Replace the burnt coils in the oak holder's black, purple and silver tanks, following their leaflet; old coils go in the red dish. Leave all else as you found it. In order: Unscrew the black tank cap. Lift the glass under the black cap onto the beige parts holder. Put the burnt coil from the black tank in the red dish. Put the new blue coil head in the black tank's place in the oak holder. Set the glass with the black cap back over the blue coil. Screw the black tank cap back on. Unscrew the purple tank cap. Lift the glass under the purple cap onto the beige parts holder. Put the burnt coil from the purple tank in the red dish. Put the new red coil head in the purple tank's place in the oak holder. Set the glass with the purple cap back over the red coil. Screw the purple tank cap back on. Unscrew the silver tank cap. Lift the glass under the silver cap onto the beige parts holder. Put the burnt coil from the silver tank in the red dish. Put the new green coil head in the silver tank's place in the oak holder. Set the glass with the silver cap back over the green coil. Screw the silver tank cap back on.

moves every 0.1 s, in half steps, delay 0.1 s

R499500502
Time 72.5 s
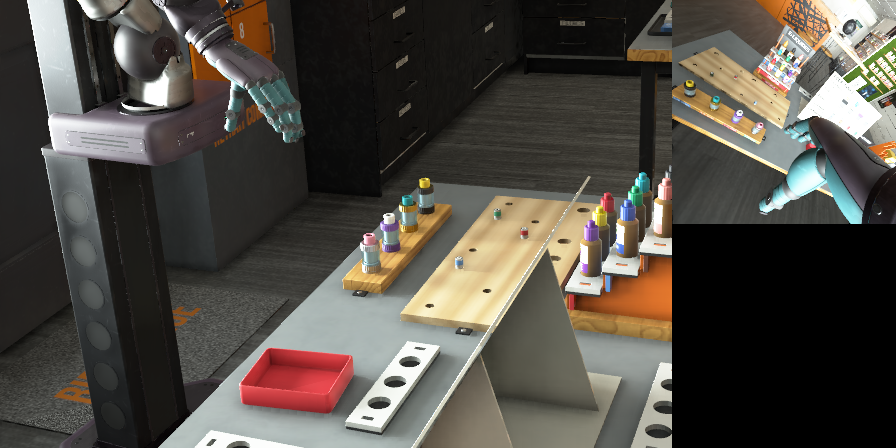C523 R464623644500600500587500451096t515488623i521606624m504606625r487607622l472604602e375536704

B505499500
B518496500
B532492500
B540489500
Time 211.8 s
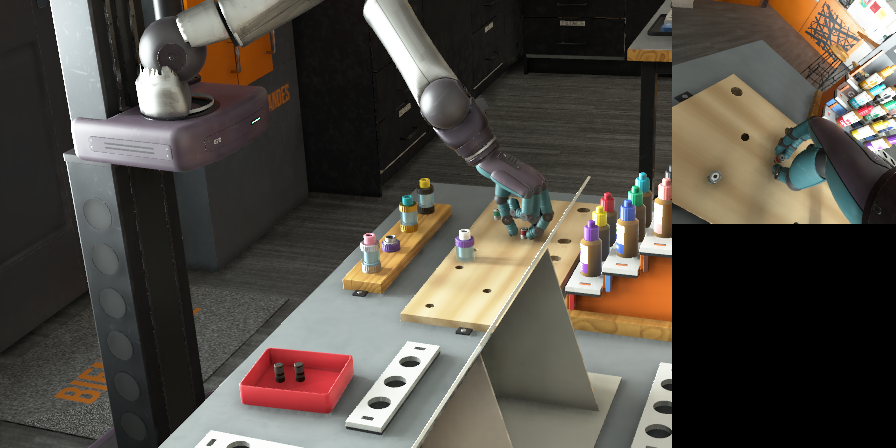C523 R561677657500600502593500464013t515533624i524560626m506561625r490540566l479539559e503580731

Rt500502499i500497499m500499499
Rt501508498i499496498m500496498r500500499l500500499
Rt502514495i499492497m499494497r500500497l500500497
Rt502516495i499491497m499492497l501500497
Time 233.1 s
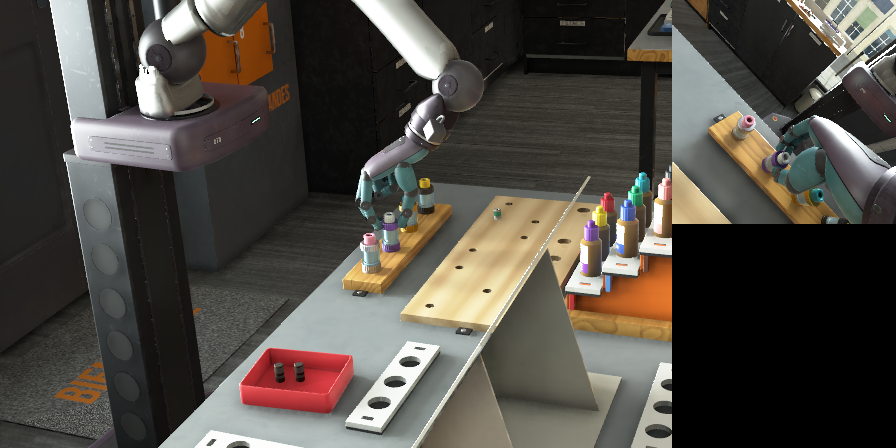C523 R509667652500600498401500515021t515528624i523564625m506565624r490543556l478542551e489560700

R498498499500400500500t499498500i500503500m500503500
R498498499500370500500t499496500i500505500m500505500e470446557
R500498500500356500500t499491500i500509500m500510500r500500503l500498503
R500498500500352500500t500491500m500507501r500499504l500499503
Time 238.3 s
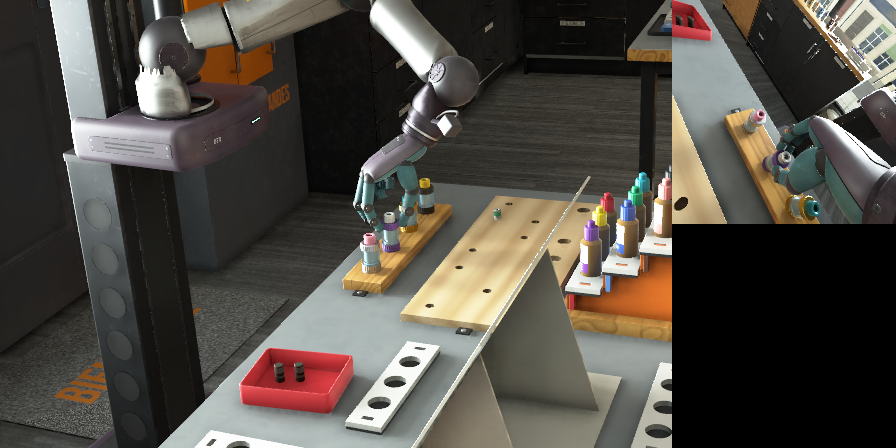C523 R509668652501600498400501499021t515529623i523566624m506566625r490540561l479540555e505590737

R498498499501644498500t502518494m499489496r500500497l500500498e502498374
R498500499501646498500l500500498e484462368
R498498499503646499500m500490496r500501498l500501498e468432370
R498498499503646499500e457418385
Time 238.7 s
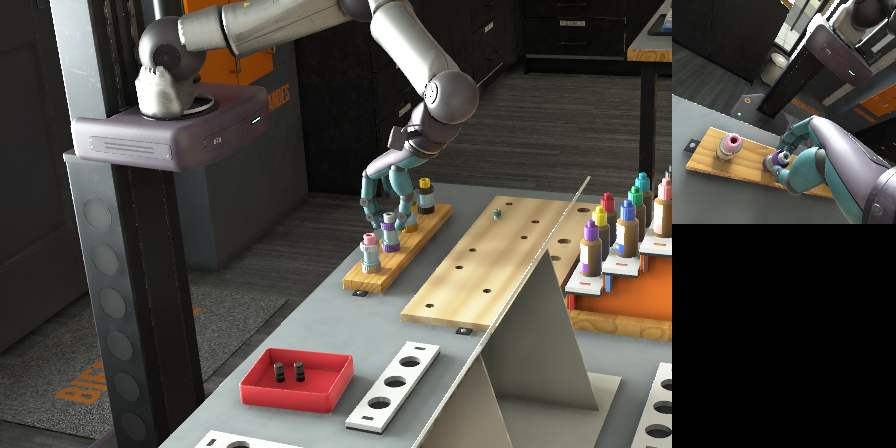C523 R509668651499600497428501569021t515530623i524565625m505565625r490540558l479540553e506591718

R498498499503646499500e455422410
R500498500501644498500r499501499l500501499
R499498502501646498500
R499498502501646498500
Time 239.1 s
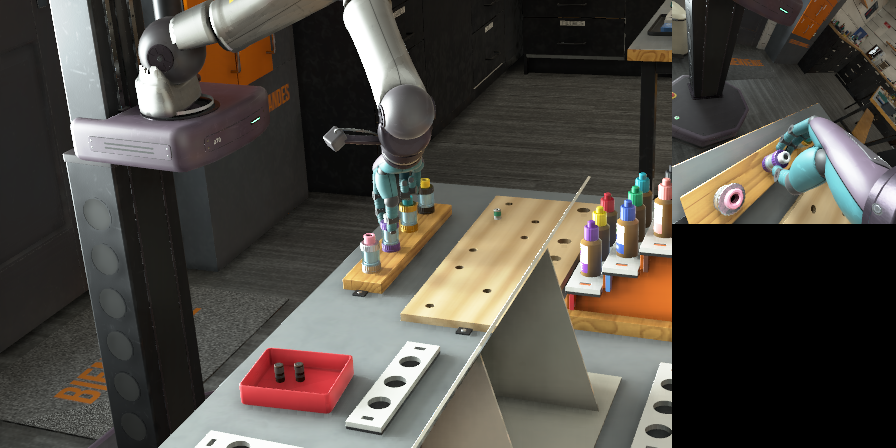C523 R509668651498600499499501600021t515529623i524565625m506565625r490541557l478541551e500579702

R500498500501646498500r500501499
R500498500501644498500
R500498500500644500500
R500498500498644499500e487452564
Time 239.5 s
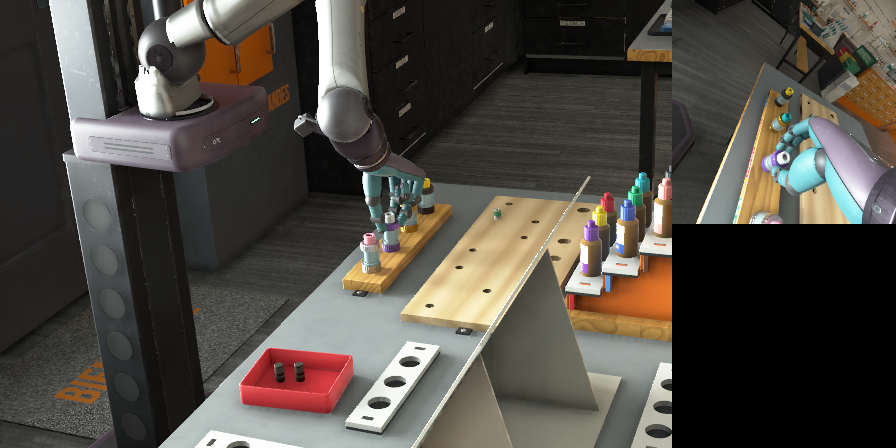C523 R509668651498600501570501571021t516529624i524565625m506564625r490542556l478542551e496571702

R500498500498644499500
R500498500498644499500t501520494m500493498r500501500
R500498500498644499500e487462612
R499496502498644499500
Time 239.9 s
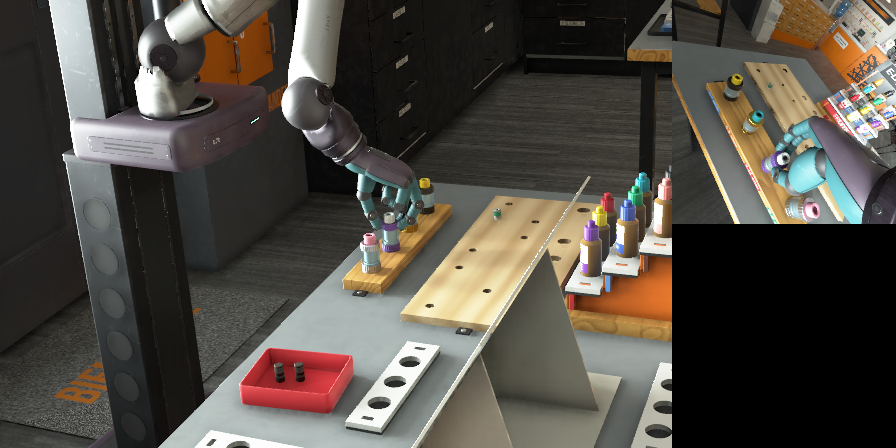C523 R508668651499600502600501500021t516528624i524564624m506563625r490543556l478542551e494563713

R497498501498644499500e480474629
R497498501498640499500
R497498501498620499500e466470581
R497498501497594501500
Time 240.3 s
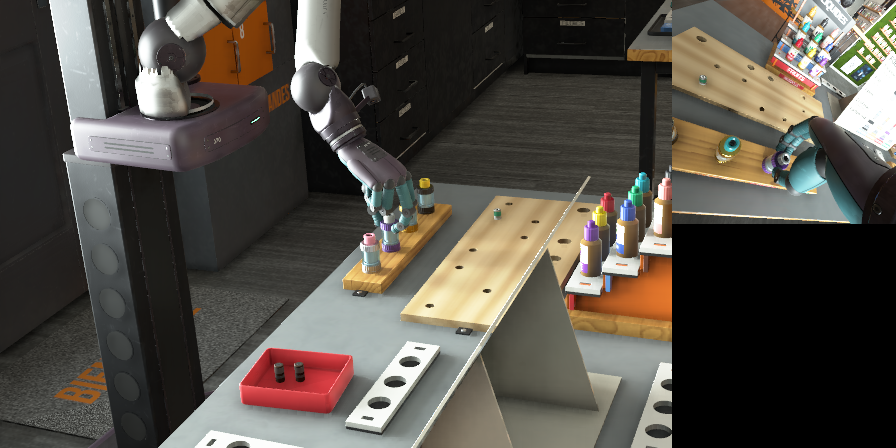C523 R508668652501600503571501430021t514528624i524564624m507564625r490543556l478542551e491558731

R498498499499574502500
R498500499499562502500m499491497
R500498496497562501500e428420396
R502496496496578500500
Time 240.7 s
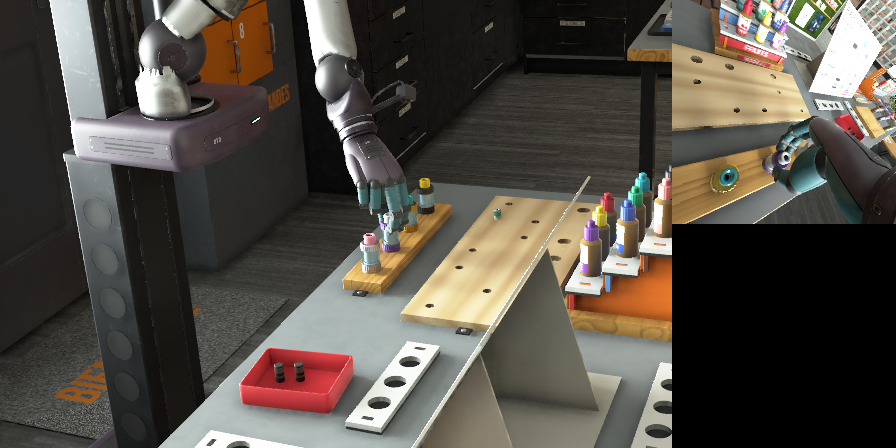C523 R508668652501600502535502406021t514529624i524565625m506565625r490543556l478542551e484550732

R500494496497596501500
R499496497500616500500
R498498499502630501500
R498500499502640501500
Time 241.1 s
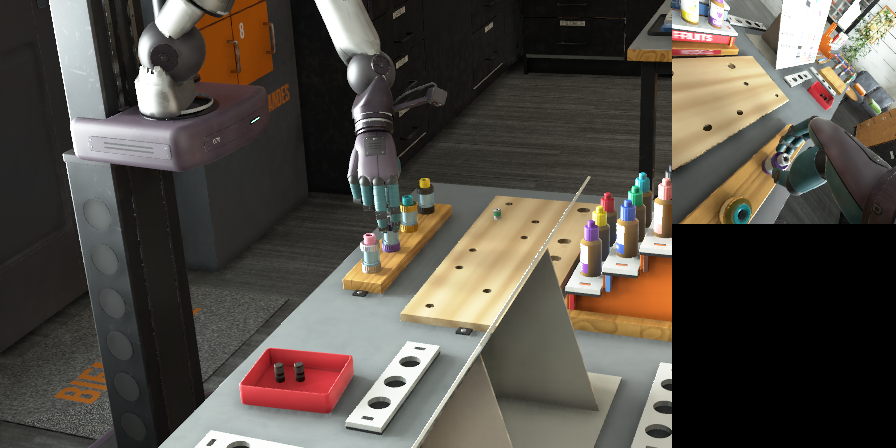C523 R509667652502600499484500401021t514527624i523563624m506563625r490543556l478542551e476542717

R498500499502644501500
R498500499503644499500e551560450
R500500500503644499500
R500498500503644499500
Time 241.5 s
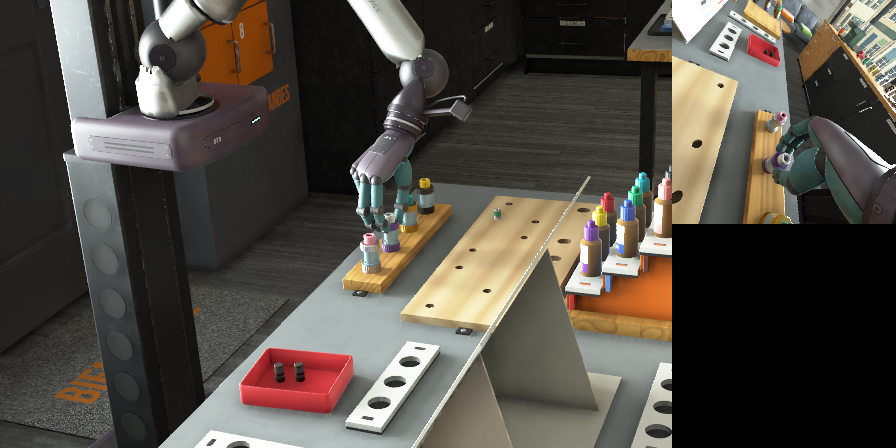C523 R508667652502600498419500441021t513528624i523563624m506564625r490543556l478542551e483549711

R500498500502644501500t505521493
R498498499502614501500
R498500499502570501500
hold
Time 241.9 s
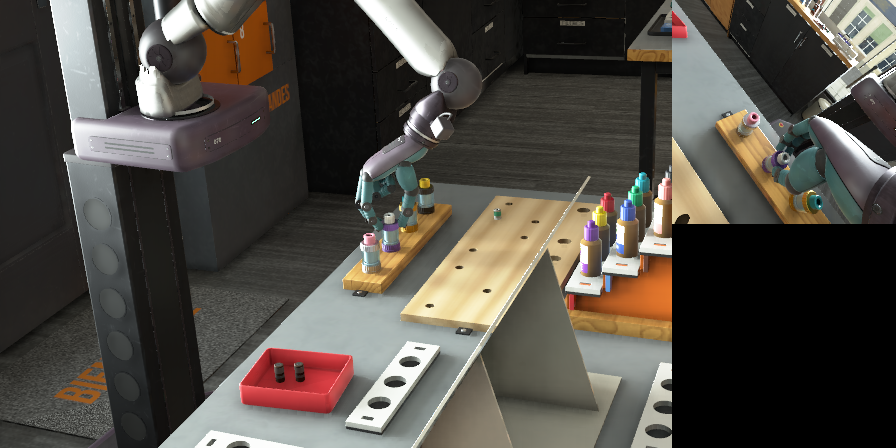C523 R509667652500600498400500509021t515529624i524564625m506564625r490543556l478542551e488558702

hold
R497498497501502498500t501520494
hold
R499498497501498498500t501513497i499495499m500495498
